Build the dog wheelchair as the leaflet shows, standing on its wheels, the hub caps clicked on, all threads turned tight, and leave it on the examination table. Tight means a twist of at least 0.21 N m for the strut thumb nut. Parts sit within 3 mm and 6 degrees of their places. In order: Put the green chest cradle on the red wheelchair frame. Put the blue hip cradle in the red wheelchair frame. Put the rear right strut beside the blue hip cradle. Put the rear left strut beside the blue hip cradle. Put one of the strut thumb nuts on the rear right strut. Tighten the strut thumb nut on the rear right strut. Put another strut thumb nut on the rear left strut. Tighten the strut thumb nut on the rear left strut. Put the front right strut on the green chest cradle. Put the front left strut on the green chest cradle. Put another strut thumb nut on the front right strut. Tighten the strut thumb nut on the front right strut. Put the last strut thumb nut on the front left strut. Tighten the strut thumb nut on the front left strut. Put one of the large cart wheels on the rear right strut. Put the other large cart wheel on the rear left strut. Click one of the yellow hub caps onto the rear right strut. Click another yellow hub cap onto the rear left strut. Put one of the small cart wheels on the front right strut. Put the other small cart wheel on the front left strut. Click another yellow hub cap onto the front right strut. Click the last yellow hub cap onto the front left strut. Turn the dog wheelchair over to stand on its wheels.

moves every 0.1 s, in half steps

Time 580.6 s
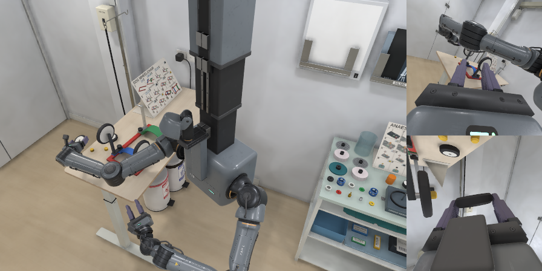C541 R312792581499525597405530492079e387767488 L412781457453483586585465539036e519800374

R489424509528482474500e513544496 L500500500
R493448505521486479500e512542502
R496472501512492490500
R498490500505498497500
hold
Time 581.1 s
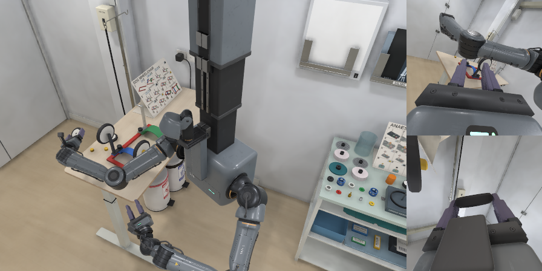C541 R310783581493513599411543488079e390774487 L412781457453483586585465539036e519799374

hold
R500502502
R500510500e500508500 L500508500e500510500
R500522500e500524498 L500524500e500526500
R500538500e500538500 L500538500e500540500
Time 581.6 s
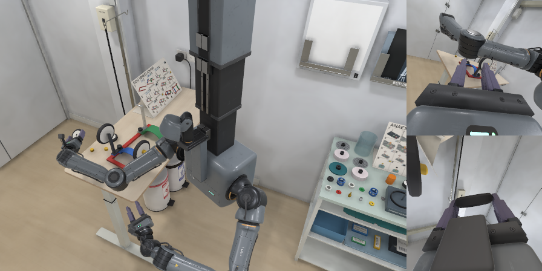C541 R310786581494513599410543489079e390776487 L412785457453483587585465539036e520802374

R500548500e500544500 L500548500e502544500
R500552500e502546500 L500552502e502544502
R500546500e500542500 L500546500e502542500
R500540500e500540500 L500540500e500540500
R500538500e500540500 L500538500e500540500
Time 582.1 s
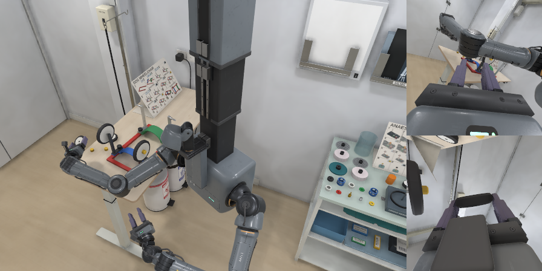C541 R310799581494513599410543489079e390788487 L412798457453483586585465539036e520814374

R500540500e500540500 L500540500e500540500
R500538500e500538500 L500538500e500540500
R500528500e498536500 L500528500e498536498
R498512500e498522500 L500512500e498522498
hold
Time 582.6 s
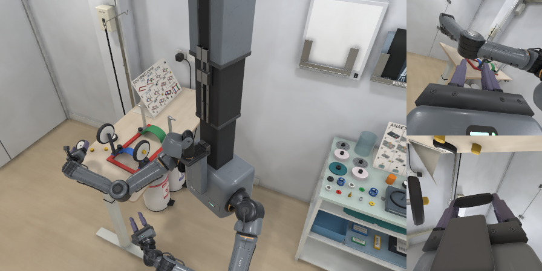C541 R310807581493513599410543489079e390798487 L412805457453483586585465539036e519824374

hold
hold
hold
R497478518510498503500
R493456533517496506500
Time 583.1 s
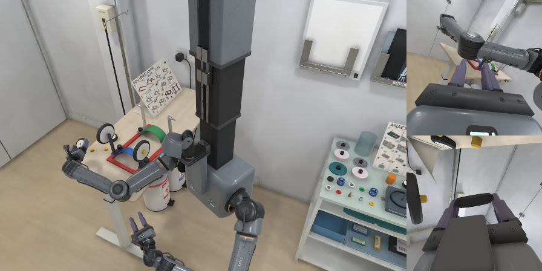C541 R310803584492508599410542490079e390799488 L412805456453483586585465539036e519823374

R491450537519496509500
R492454529519496507500
R494472513
R497492504504498501500
R500500500
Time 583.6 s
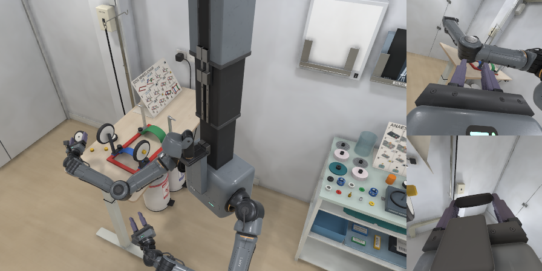C541 R308795589490497599409540492079e389803492 L412805456453483586585465539036e519823374

hold
hold
R499496504500502500500
R501486510500504498500
R501470518501506494500
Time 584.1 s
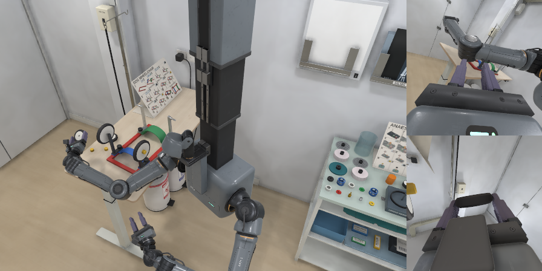C541 R308793590492497600409541494079e388802492 L412805456453483586585465539036e519823374

R502456529499508490500e478464513
R505442539498512486500e473448518
R509430550498516484500e466436528
R516422559497520479500e467426536
R525416568495524475500e467420548
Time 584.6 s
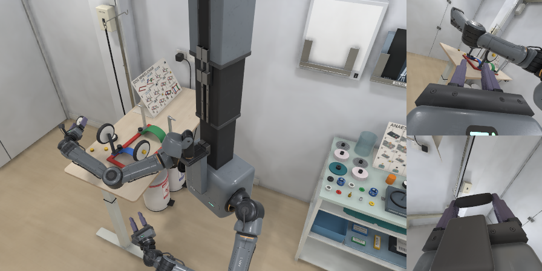C541 R312775603507500600417556506079e381787499 L412805456453483586585465539036e520823374

R536412578492526471500e472416559
R549412586491530466500e477414565
R562416593487534464500e483414576
R573424595481536461500e491420590
R584436595477536460500e497434596
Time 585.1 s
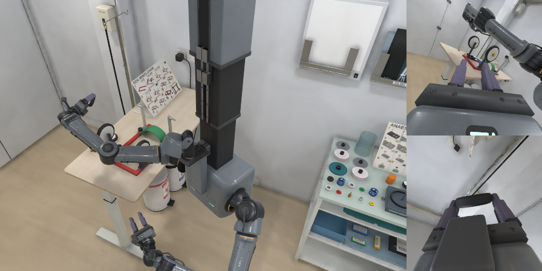C541 R329752628539507592445582518079e375763520 L412805457453483586585465539036e520823374

R590450593475536460500e502448599
R596466590473536462500e508462598
R601480585470538466500e512474599
R602494579470538470500e515486595
R599510570469534473500e518496585
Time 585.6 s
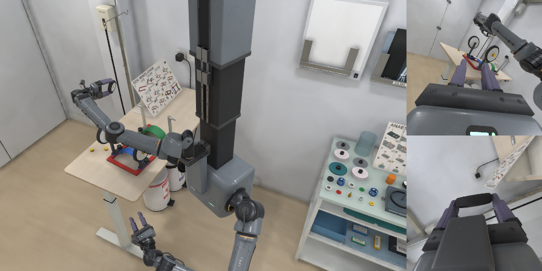C541 R356746651571512569478598505079e378753547 L412805457453483586585465539036e520823374

R593522559471532478500e517508577
R582528548476528483500e517514567 L500502500
R569530538480522487500e513516550
R555528528483518492500e511516540
R538522517489514494500
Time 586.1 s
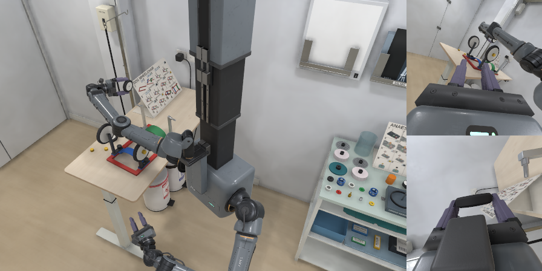C541 R376754662586515548490599487079e383756564 L412805457453483586585465539036e519823374

R523514509494508497500
R508506503
R500502500498500500500
hold
hold
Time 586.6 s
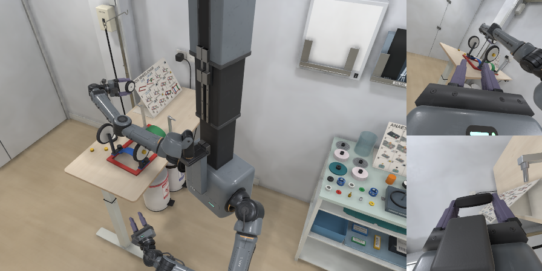C541 R378755663588515546491598485079e384757566 L412805457453483586585465539036e519823374

R515504492494504511500
R529512482486506526500
R523518469477504537500
R508522461470500542500
R474524466464486537500
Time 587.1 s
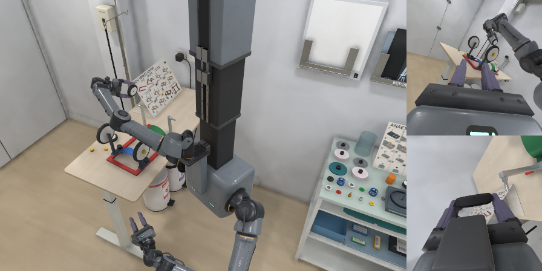C541 R381760655579548538463587467079e385743558 L412805457453483586585465539036e520823374

R444530482464472529500
R426546508474464514500
R423560530485462504500
R443562534493472495500
R468554528499484494500
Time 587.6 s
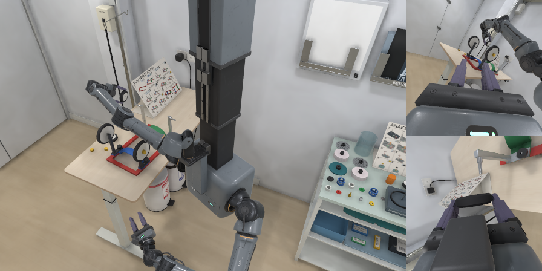C541 R364774660562562548470576442079e388741563 L412805457453483586585465539036e519823374

R486532514501492496500
R495510503
hold
hold
L500498500
R500490500e500494500 L500490500e500490500
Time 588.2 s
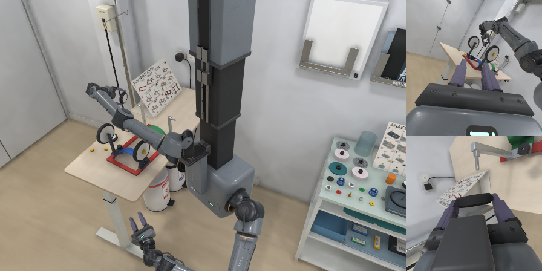C541 R363776661562561550472576441079e387744564 L412805457453483586585465539036e519823374

R500476500e500478500 L500476500e500476500
R500462502e500464500 L500464500e500464500
R500450502e502458502 L500452500e500458500
R500450500e502458502 L500450500e498456498
R500458500e500460500 L500456500e498458500
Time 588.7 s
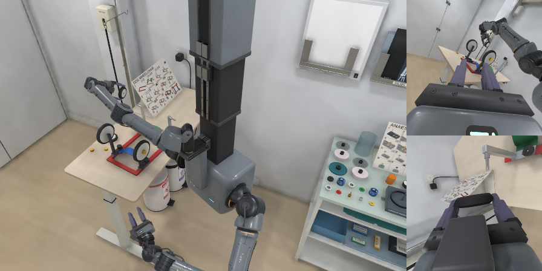C541 R363765661562561550472576441079e387735564 L412794457453483587585465539036e519814374

R500460500e500460500 L498462500e500460500
R500462500e500460500 L498462500e500462500
R500462500e500462500 L500462500e500462500
R500462500e500462500 L500462500e502462500
R500468500e498464500 L500470500e502464502
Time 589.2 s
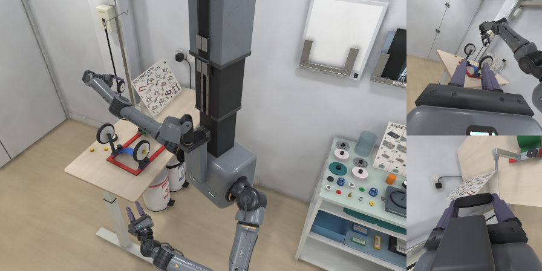C541 R363754661562561550472576441079e387724564 L412783457453483586585465539036e519803374

R500484500e496474497 L500484500e502474502
hold
hold
R500498500
hold
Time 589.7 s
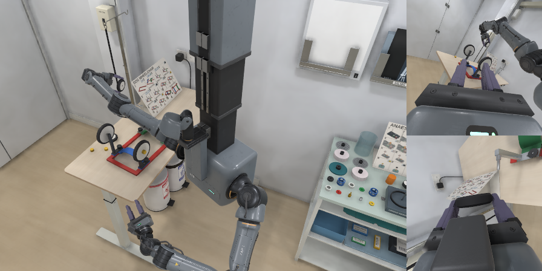C541 R363753661562561550472576441079e387721564 L412782456453483586585465539036e519800374

hold
R498504500497494495500 L501510496503496494500
R494510501491484489500 L500526488506490485500
R494518503484476482500 L501534482507486481500
R495528505477472479500 L499532482506486483500
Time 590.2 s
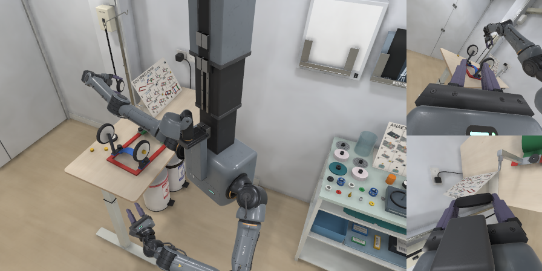C541 R362755661561559552485574434079e386722563 L412786454446485583579456543036e524802374

R497534508469470477500 L500522488506490489500
R496538512461470478500
R500554516460476480500
R501574522466486481500
R507574519488504486500
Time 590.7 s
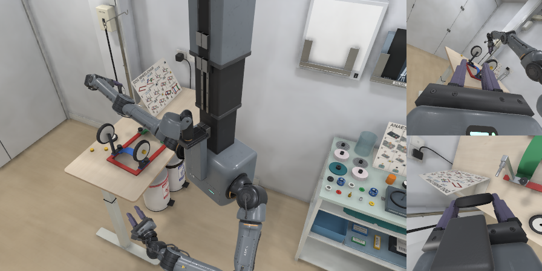C541 R362769665562564546516547413079e390730576 L411789453442485580574451545036e527804375

R517564510515524494500
R520552505530536500500
R524544501538538505500
R530536500541538508500
R525530495541536508500
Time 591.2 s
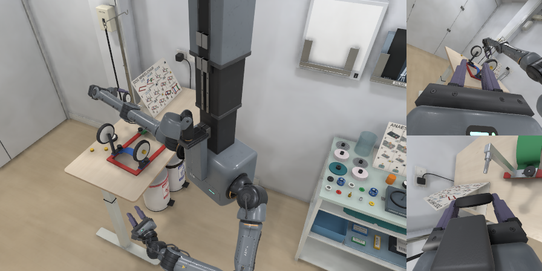C541 R368783666575553540490569428079e392748582 L412789453442486580574451545036e526804375

R525524495542534506500
R525520495542530506500
R527520492534522505500
R527510484518510503500
R527498482
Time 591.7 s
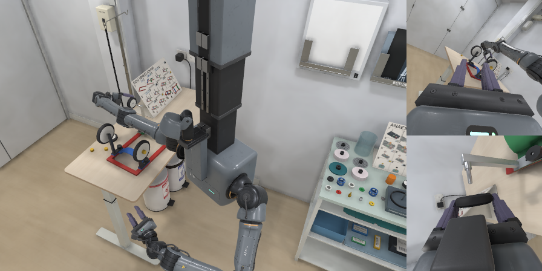C541 R375789664582543537473587458079e387749575 L412789453442486580574451545036e526804375

R518496488500500500500
hold
R502498502
hold
R500500498
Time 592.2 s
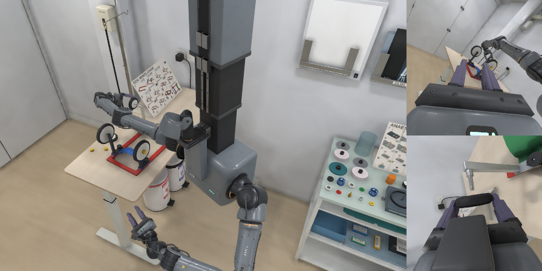C541 R378788663582543537473587458079e384746570 L412789453442486580574451545036e526804375

R505500497
R509500495
R509500495
R509500495
R513500492
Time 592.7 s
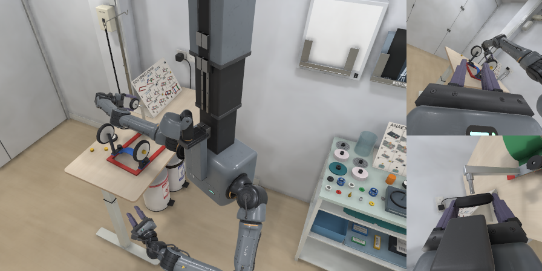C541 R380788661582543537473587458079e383744567 L412789453442486580574451545036e526804375

R516498490
hold
R504500499
R500500500
hold
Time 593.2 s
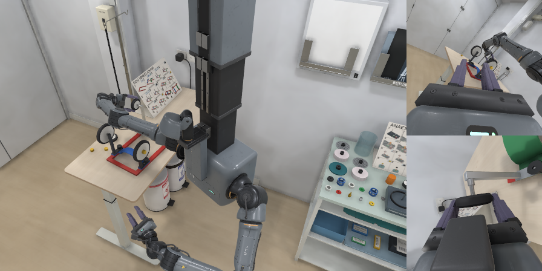C541 R382788660582543537473587458079e382742564 L412789453442486580574451545036e526804375

R502500498
R509500495
R513500492
R516500490
R516500490500498500514
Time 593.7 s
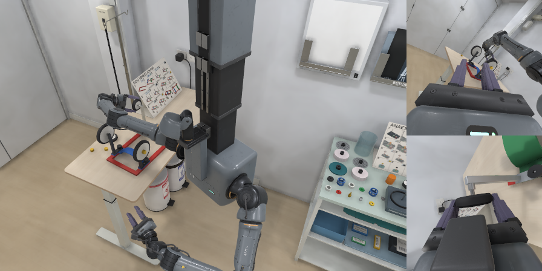C541 R384788658582543537473587458079e381741561 L412789453442486580574451545036e526804375

R513500492
R511500493
R506500497
hold
hold
